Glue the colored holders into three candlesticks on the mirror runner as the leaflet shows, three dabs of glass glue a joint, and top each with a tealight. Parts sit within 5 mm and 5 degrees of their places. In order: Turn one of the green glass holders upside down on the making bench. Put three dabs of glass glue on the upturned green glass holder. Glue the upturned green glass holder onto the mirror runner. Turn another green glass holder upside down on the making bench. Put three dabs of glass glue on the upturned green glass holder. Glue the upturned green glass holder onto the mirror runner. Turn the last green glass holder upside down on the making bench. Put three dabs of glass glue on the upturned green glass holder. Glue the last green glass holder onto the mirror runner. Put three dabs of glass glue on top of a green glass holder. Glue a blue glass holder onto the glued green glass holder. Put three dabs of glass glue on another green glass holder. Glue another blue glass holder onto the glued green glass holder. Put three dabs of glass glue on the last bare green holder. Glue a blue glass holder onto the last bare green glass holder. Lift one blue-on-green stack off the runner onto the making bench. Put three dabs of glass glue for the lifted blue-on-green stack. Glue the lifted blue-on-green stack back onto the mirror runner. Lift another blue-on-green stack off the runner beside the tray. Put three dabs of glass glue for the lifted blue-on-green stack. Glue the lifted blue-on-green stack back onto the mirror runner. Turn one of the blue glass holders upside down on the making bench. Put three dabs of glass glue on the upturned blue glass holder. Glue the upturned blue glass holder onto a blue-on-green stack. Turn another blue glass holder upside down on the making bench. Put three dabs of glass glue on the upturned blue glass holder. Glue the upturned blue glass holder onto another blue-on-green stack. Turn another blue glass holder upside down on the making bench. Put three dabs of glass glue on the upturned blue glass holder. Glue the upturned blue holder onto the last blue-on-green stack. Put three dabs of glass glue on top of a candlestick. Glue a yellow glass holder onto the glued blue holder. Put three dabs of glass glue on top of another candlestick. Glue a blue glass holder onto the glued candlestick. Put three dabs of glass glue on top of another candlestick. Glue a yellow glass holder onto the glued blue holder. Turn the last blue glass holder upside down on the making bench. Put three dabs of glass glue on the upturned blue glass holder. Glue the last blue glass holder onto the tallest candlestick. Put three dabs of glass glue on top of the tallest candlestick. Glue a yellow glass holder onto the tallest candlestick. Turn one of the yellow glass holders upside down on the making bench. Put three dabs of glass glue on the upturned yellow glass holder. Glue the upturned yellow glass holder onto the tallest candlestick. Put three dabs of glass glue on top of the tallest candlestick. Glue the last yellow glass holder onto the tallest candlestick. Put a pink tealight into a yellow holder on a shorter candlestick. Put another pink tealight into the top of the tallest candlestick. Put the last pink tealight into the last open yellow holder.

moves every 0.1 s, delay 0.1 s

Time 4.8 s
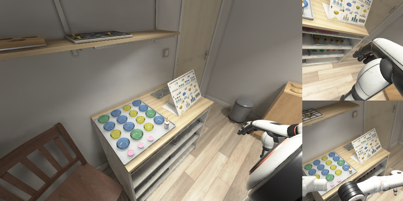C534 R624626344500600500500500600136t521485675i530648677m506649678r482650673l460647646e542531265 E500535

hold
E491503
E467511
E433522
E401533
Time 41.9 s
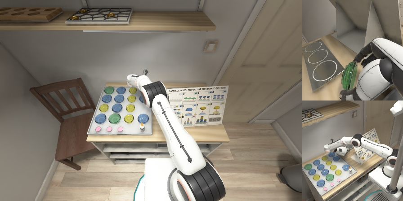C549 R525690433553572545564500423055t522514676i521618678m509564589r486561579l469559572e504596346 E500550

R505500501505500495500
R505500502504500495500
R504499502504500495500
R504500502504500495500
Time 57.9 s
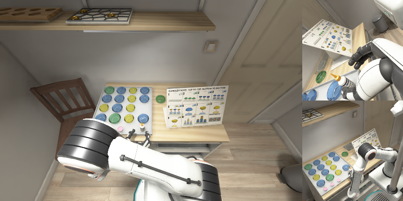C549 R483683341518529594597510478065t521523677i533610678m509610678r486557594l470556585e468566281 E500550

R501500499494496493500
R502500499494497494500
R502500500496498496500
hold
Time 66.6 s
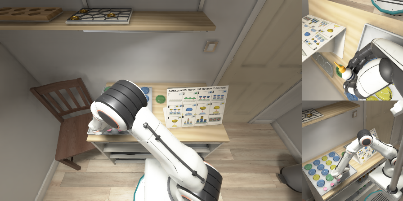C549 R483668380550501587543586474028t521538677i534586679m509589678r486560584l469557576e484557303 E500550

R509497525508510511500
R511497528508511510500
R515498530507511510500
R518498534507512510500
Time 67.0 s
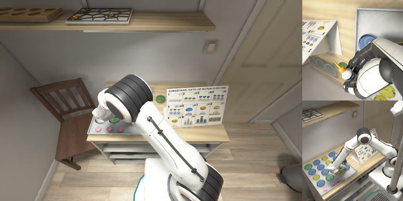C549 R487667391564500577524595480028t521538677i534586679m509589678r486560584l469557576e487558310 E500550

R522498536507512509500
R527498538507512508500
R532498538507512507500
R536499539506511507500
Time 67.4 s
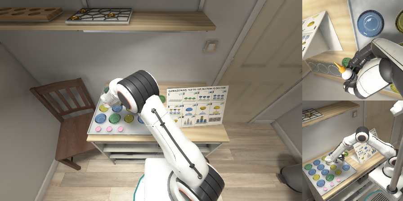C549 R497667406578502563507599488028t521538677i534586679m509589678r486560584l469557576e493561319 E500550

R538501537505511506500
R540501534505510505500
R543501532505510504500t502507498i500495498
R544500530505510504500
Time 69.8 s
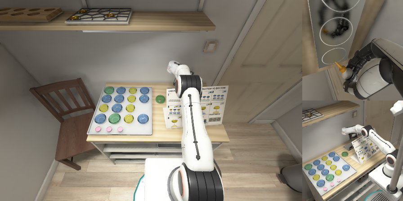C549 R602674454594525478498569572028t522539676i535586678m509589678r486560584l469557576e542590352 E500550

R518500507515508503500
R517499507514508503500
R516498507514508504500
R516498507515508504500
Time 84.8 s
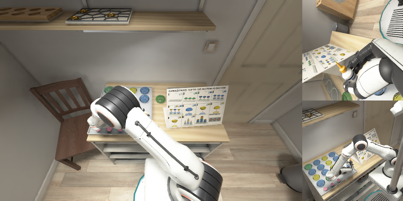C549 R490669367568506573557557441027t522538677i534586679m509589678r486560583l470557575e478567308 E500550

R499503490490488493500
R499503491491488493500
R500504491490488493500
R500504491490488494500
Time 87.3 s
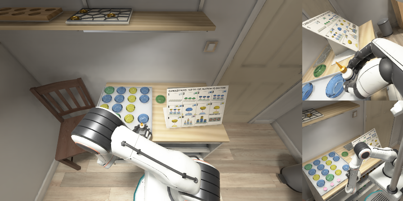C549 R486691355516538591598501482027t522538677i534586679m509589678r486560583l470557575e468571292 E500550

R502500501
hold
R502500500i500496498m499498499
hold
hold
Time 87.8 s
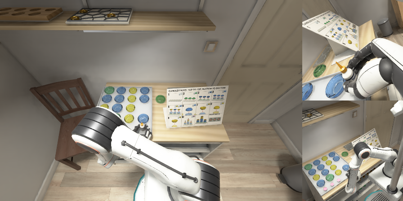C549 R486691355516538591598501482027t522538677i534585678m509589678r486560583l470557575e468571293 E500550

hold
R500500500
hold
R500501500
R500502500
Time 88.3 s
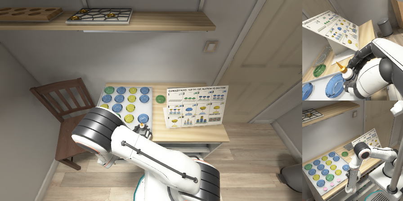C549 R486691355516538591598501482027t522538677i534586678m509589678r486560583l470557575e468571293 E500550

R500502500
R500502500499499500500
R501499500500500500500
hold
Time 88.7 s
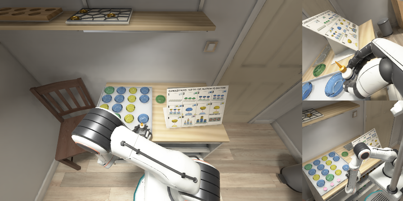C549 R486692355516538591598500483027t523539677i534586678m509589678r486560583l470557575e467572293 E500550

R501499500500500500500
hold
hold
hold
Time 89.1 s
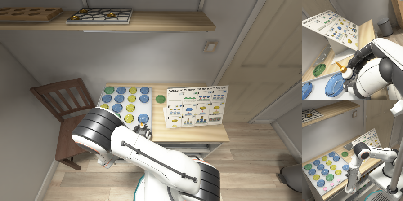C549 R486692355516538591598500482027t522539677i534586678m509589678r486560583l470557575e467572293 E500550

Rt500504500i500498500m500499500
Rt501500500i500499500m500499500
Rt500499500i500501500m500501500
Rt500498500i500502500m500502500
Rt500498500i500503500m500503500
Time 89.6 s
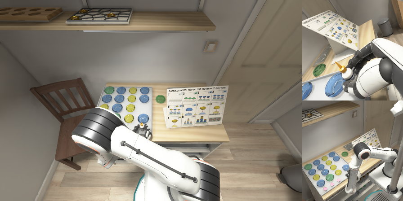C549 R486692355516538591598500482030t522537677i535587679m509590678r486560583l470557575e467572293 E500550

Rt500497500i500503500m500503500
Rt500493500i500512500m500508500r500499503l500499502
Rt499489500i499516500m500513500r500501505l500499505
Rt499488499i499517499m500515500r500501505l500499505
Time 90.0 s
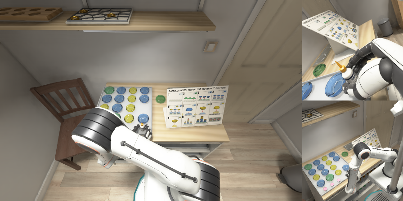C549 R486692355516538591598500482043t522532677i535596679m509597678r486559585l469557577e467572293 E500550

Rt499493499r500501504l501499505
hold
Rr500499502l500500503
Rr500499502l500500502
hold
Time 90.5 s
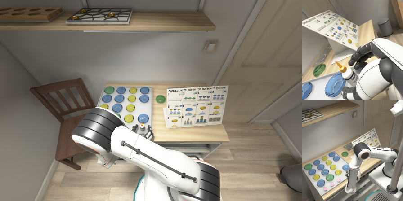C549 R486692355516538591598500482065t521523676i534609678m509609678r486560591l469556583e467572293 E500550

Rt500501500r500499502
hold
Rr500499501
Rr500499501
Rr500499501
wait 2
R501497496t500494500i500506500m500506500
R500494493t500489500i500511500m500512500
R499490487t500484500i500516500m500516500
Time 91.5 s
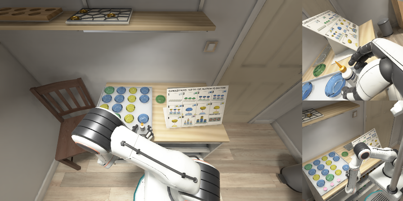C549 R486691355516538591598500482067t521522676i534611678m509611678r486558594l470555584e467571292 E500550

R498487483t500486500i500514500m500514500
R498482482501499501500
R500478484502499503500
R505473491505499505500
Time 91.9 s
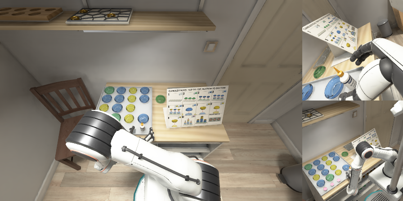C549 R485686348515538591599501483102t521505676i534628678m509629678r486558594l470555584e469566287 E500550

R509468501508498507500
R511464509510498510500
R512463513511498512500
R513466514512499513500
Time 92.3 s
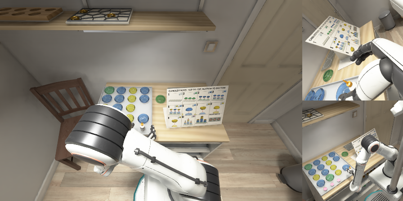C549 R487672348508530595598514487103t521504676i534629678m509629678r486558594l470555584e478554283 E500550

R513468513512501513500
R511473511512502513500
R509477511512503513500
R508481511511505513500
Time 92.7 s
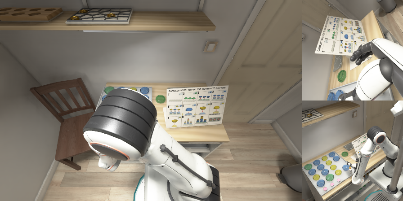C549 R492657354504515599593535491104t521504676i534629678m509629678r486558594l470555584e490544283 E500550

R508483511511506513500
R508486510511506513500
R507489510510507513500
R505490511510508513500
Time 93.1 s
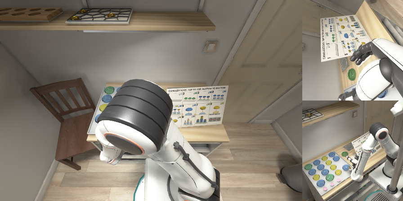C549 R495649359510499599584554492104t521504676i534629678m509629678r486558594l470555584e496540284 E500550

R505491512510508513500
R504493511509508512500
R504494511509509512500
R503495510509509512500
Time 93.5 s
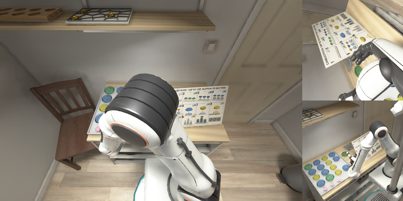C549 R498645364524488596570570491104t521504676i534629678m509629678r486558594l470555584e498540287 E500550

R503496510509509512500
R503496510509509511500
R504497510509510511500
R504498510508510511500
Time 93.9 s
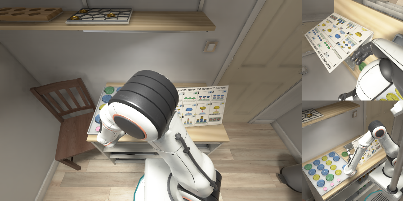C549 R500642368540481590555583493104t521504676i534629678m509629678r486558594l470555584e498541290 E500550

R503499511508510511500
R502500511509510511500
R502501511509510511500
R502501511509510510500
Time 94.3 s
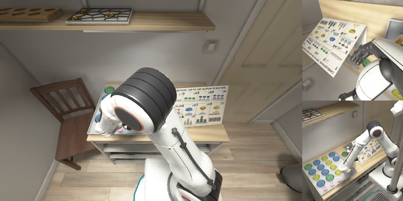C549 R502642372558477579540592497104t521504676i534629678m509629678r486558594l470555584e498542295 E500550

R501501511509510510500
R502502511509511510500
R502503510509511510500
R502504510509510510500
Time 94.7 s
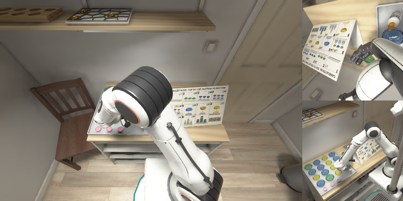C549 R503643377573477564525597505104t521504676i534629678m509629678r486558594l470555584e497545299 E500550

R502504511509511510500
R503504511509511510500
R503505512510511510500
R503505511509511509500
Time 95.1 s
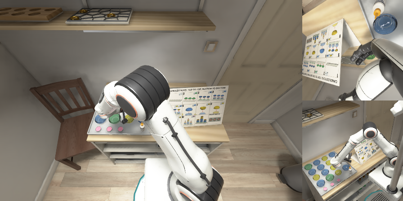C549 R504645381586481547513598516104t521504676i534629678m509629678r486558594l470555584e496548304 E500550

R503505511509511509500
R503505512510511509500
R503506512510511509500
R502507512510511509500
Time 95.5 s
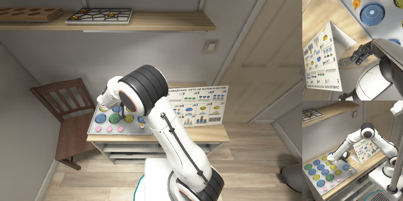C549 R506648385595488529504596529104t521504676i534629678m509629678r486558594l470555584e496551310 E500550

R502507511509511509500
R502507512510511509500
R503507512510511508500
R503507513510512508500
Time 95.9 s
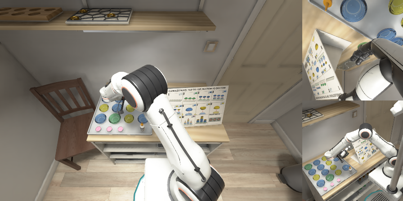C549 R506652389599498510498590543104t521504676i534629678m509629678r486558594l470555584e497555315 E500550

R504508513510512509500
R504508513510511508500
R504508513510511508500
R503508513510511508500
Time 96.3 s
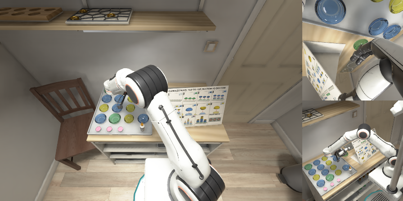C549 R508657395599510491497582556104t521504676i534629678m509629678r486558594l470555584e498558320 E500550

R503508513510512507500
R503509514510512507500
R504508514511511507500
R505508514511512508500
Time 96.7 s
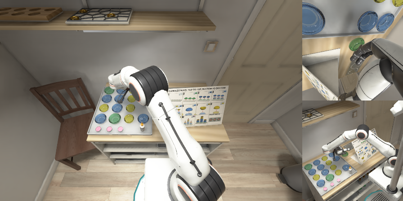C549 R508661400594523476500573568104t521504676i534629678m509629678r486558594l470555584e499562325 E500550

R505508514511512508500
R506508514511511507500
R507507513511512506500
R507506513511512506500
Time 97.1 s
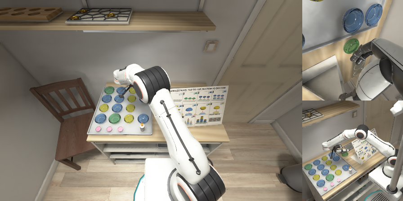C549 R510666406585538464507561579104t521504676i534629678m509629678r486558594l470555584e502565329 E500550

R506507513511512507500
R506508514511512507500
R507507515512512506500
R507506514512512506500
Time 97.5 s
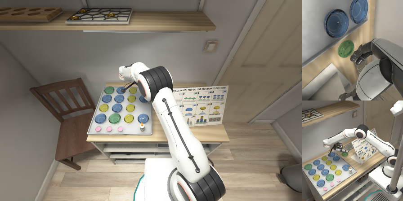C549 R511671412573552456517549586104t521504676i534629678m509629678r486558594l470555584e505568333 E500550

R507505513511511506500
R507505514512511506500
R506506513512512506500
R507505513512512506500
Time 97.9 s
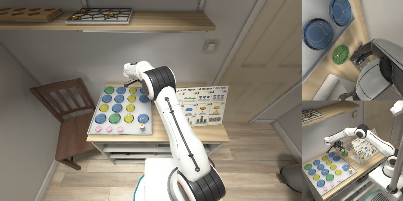C549 R513674418560565453530536588104t521504676i534629678m509629678r486558594l470555584e508569335 E500550

R508505512512512506500
R509503511512511506500
R509502511512511505500
R509502510513511505500
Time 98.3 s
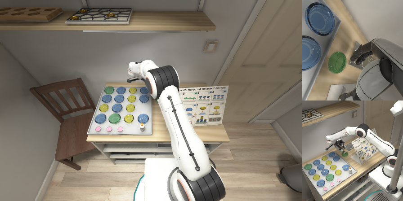C549 R515678424545578456544523587104t521504676i534629678m509629678r486558594l470555584e511569337 E500550

R510503509513512506500
R509502507512511506500
R508500506513511506500
R508499504513511506500
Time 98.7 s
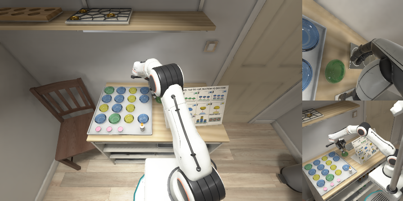C549 R518680428531589465557512581104t521504676i534629678m509629678r486558594l470555584e514567337 E500550

R509499503512511506500
R508499501512510507500
R507499499512510507500
R506498496512510508500
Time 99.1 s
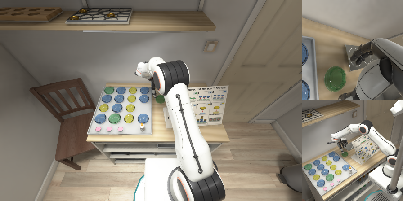C549 R520681431517596479569504572104t521504676i534629678m509629678r486557594l470555584e518562334 E500550

R505499495511509507500
R504499496507506505500
hold
hold
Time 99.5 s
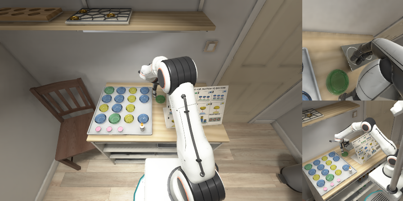C549 R521681431505600492578501563104t521504676i534629678m509629678r486557594l470555584e520556330 E500550

hold
R502501497504503502500
R503504495507505503500
R503510495506505503500
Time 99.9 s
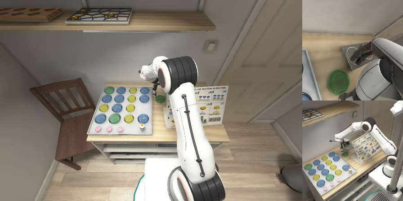C549 R522681430504600494579501561104t521504676i534629678m509629678r486557594l470555584e521556330 E500550

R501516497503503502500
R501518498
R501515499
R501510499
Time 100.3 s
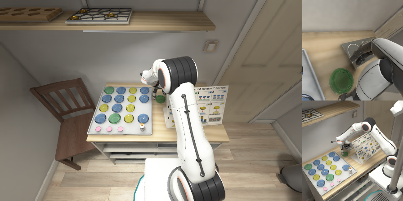C549 R522687430500600500582500557104t521504676i534629678m509629678r486557594l470555584e520557331 E500550

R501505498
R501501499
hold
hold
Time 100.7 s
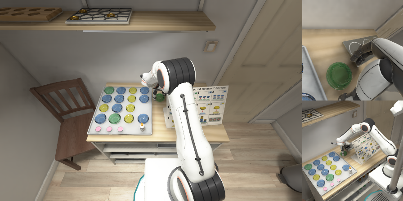C549 R522691429501600500582500557104t521504676i534629678m509629678r486557594l470555584e520558332 E500550

hold
R500497500
R499495502501498500500
R499494506501495501500
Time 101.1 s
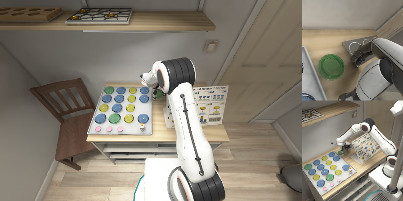C549 R522690430501600500582500557104t521504676i534629678m509629678r486557594l470555584e520558332 E500550

R498495509500492501500
R498496512500489500500
R496498514500488500500
R496499514501488501500
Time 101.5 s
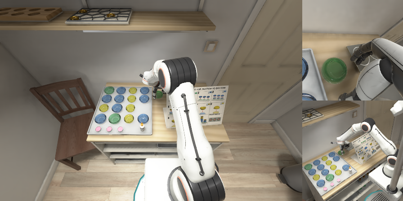C549 R521689434500600500575500567104t521504676i534629678m509629678r486557594l470555584e521558332 E500550

R497499512501489501500
R499502508501492501500
R499507505501496501500
R500510502
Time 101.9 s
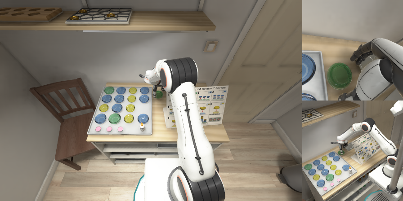C549 R519689439500600500563500578104t521504676i534629678m509629678r486557594l470555584e523559333 E500550

R500510500500499500500
R501507499
R501505499
hold
